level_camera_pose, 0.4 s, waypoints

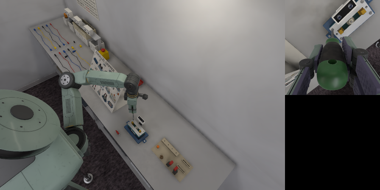R -32 866 536, 0 100 0, -6 0 -100, 30. Base. Camera 1094, 2 81 59, 100 -3 0
R492716384500600500494500400030 B500500500

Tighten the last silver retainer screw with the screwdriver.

R492716384500600500573500432000
